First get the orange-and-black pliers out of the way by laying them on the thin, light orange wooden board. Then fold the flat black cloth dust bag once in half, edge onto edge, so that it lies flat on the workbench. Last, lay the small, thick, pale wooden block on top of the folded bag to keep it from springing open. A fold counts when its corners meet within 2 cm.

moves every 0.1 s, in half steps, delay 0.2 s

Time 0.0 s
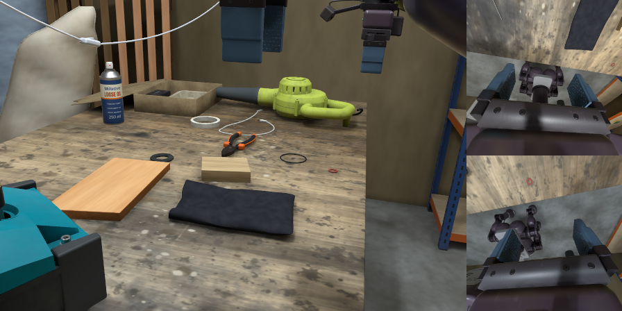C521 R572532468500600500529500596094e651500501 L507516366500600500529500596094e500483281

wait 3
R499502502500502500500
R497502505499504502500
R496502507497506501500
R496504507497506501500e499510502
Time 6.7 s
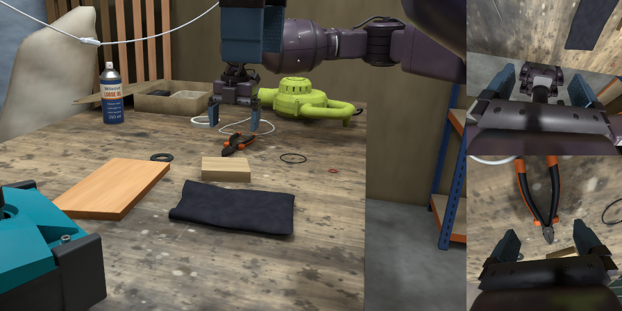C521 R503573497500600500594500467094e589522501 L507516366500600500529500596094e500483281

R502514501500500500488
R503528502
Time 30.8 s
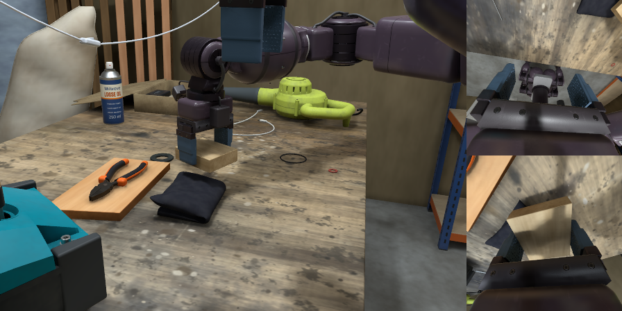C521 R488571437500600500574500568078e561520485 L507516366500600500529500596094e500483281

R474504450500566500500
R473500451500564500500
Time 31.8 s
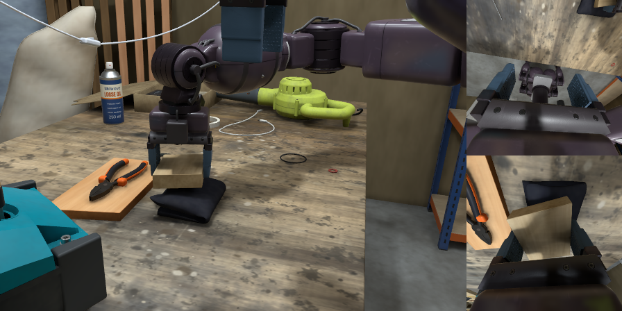C521 R479572420500600500600500498078e548523473 L507516366500600500529500596094e500483281

R500544500
R499540502
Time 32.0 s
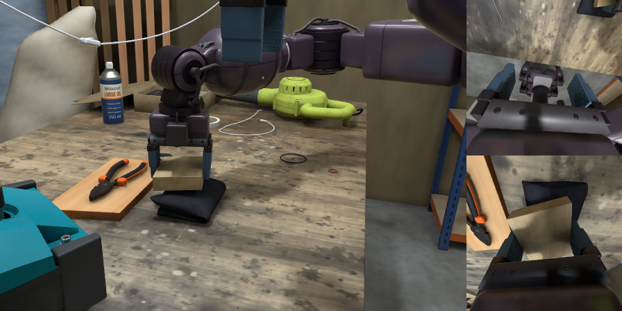C521 R479575420500600500600500498078e548523473 L507516366500600500529500596094e500483281

R502532501
R502526501500502500516
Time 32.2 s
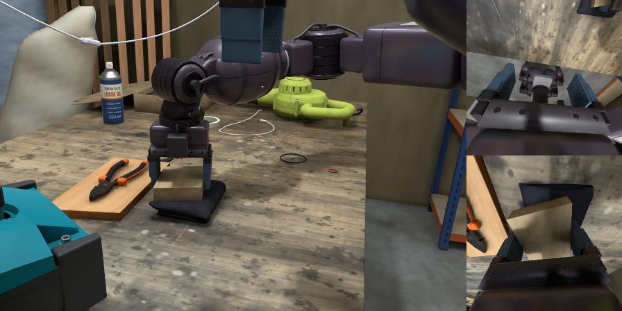C521 R479579420500600500600500499078e548526472 L507516366500600500529500596094e500483281

R500516500
hold
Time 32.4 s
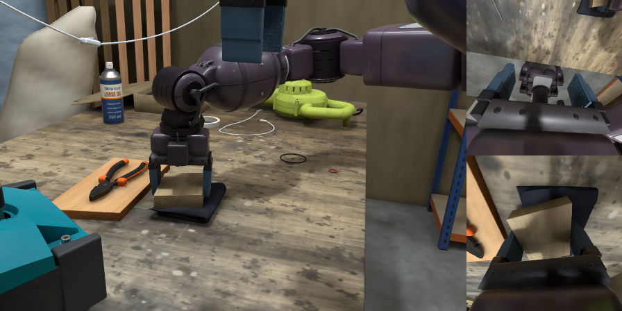C521 R479582421500600500600500498078e548527472 L507516366500600500529500596094e500483281

hold
hold
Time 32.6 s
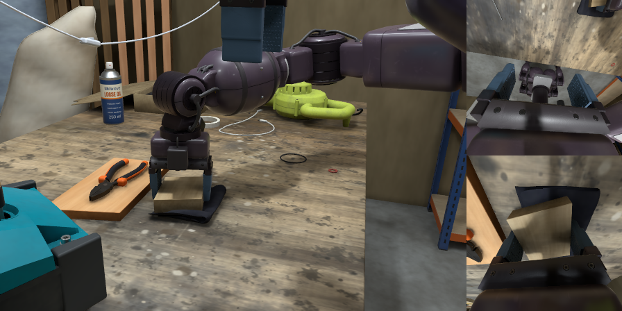C521 R479584421500600500600500498078e548528472 L507516366500600500529500596094e500483281

hold
hold
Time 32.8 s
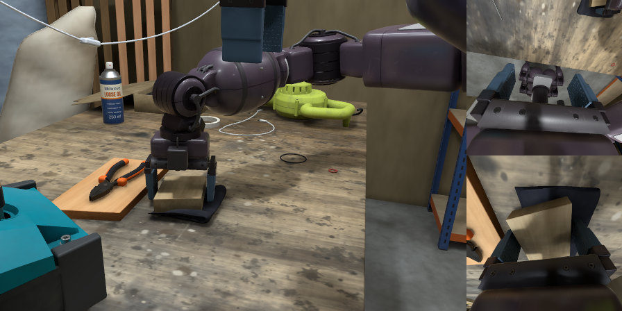C521 R479584421500600500600500498094e548528472 L507516366500600500529500596094e500483281

hold
R500480500
R500456500
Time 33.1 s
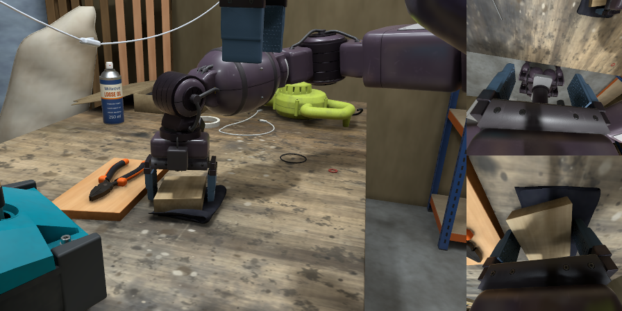C521 R479584421500600500600500498094e548528472 L507516366500600500529500596094e500483281

R500428500
R505414503
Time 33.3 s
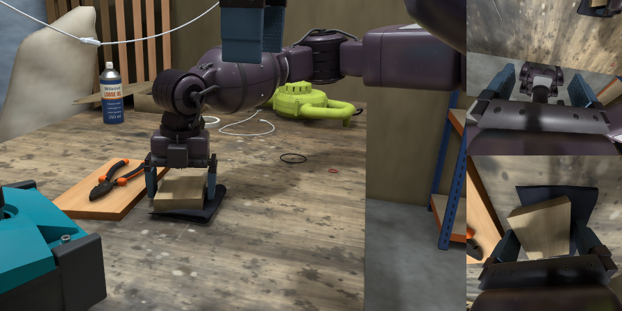C521 R479581421500600500600500498094e548528472 L507516366500600500529500596094e500483281

R519406519e517446522
R539410535
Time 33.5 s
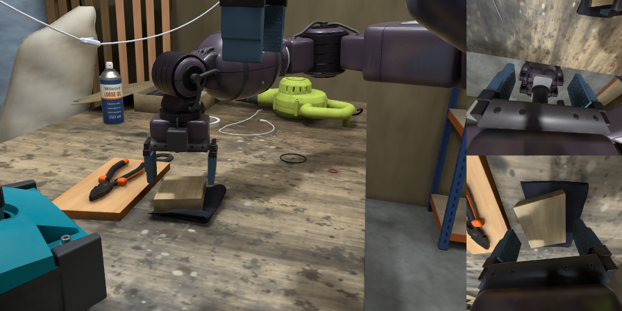C521 R479573420500600500600500498094e548525473 L507516366500600500529500596094e500483281

R560426555
R575446566
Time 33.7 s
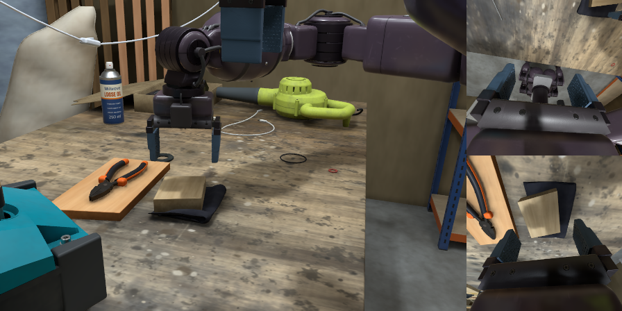C521 R481566422500600500600500498094e550519474 L507516366500600500529500596094e500483281

R582460573501500498500
R582462573
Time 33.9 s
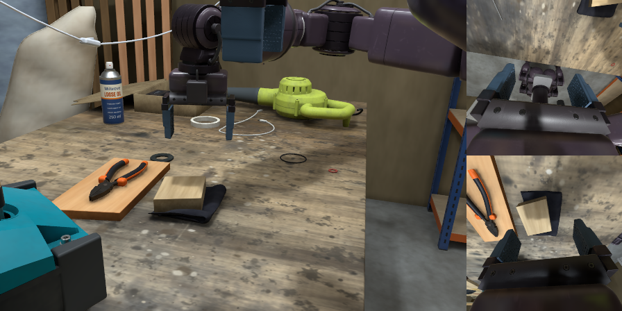C521 R489556429500600500600500498094e555515480 L507516366500600500529500596094e500483281

R575464566
R562468556
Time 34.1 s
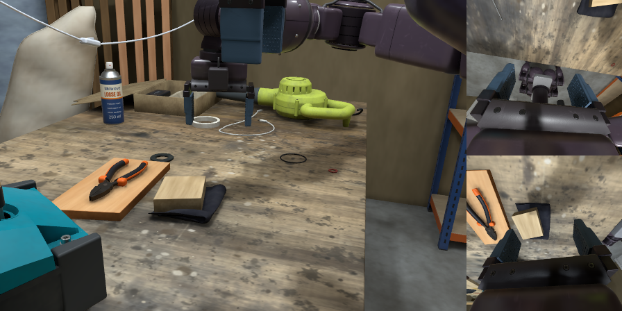C521 R495553434500600501600500498094e564512487 L507516366500600500529500596094e500483281

R545480541
R530488527
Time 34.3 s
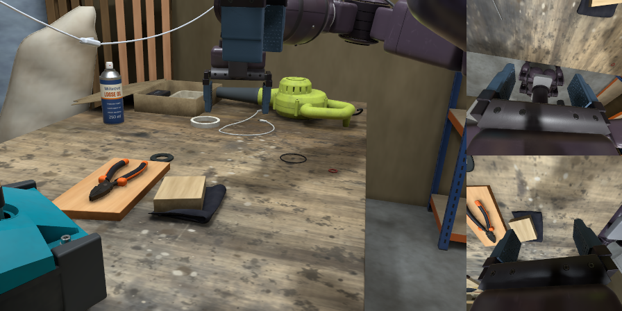C521 R503549441500600501600500498094e572509493 L507516366500600500529500596094e500483281

R515494514
hold
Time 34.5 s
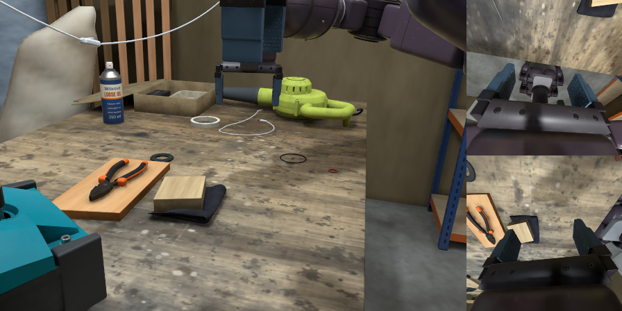C521 R509546446500600501600500498094e578508496 L507516366500600500529500596094e500483281

R500500500
R500500500
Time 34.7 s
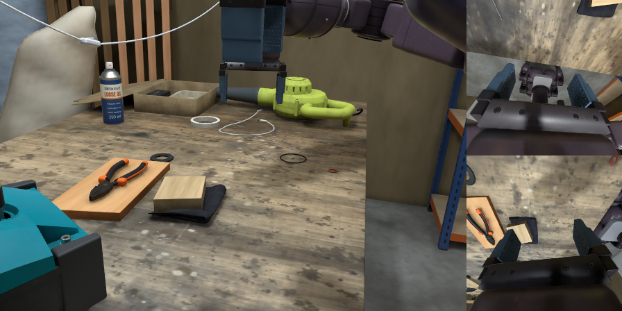C521 R510546448500600501600500498094e581507497 L507516366500600500529500596094e500483281

hold
hold
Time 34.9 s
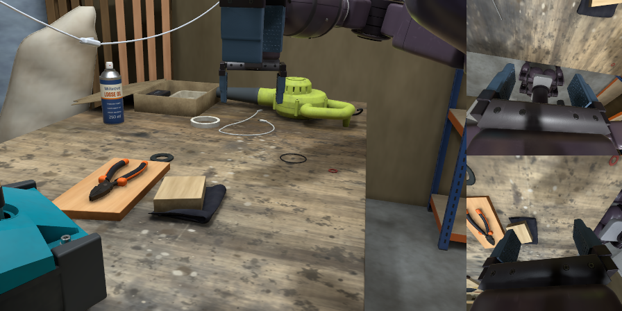C521 R510546448500600501600500498094e581507497 L507516366500600500529500596094e500483281

hold
hold
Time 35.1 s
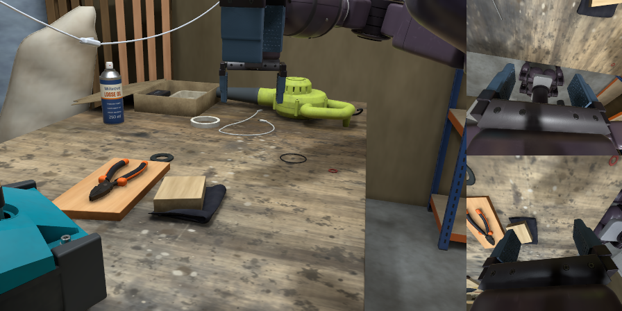C521 R510546448500600501600500498094e581507497 L507516366500600500529500596094e500483281

hold
hold
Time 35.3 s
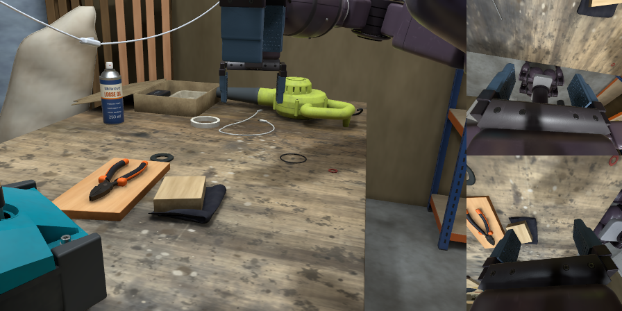C521 R510546448500600501600500498094e581507497 L507516366500600500529500596094e500483281

done
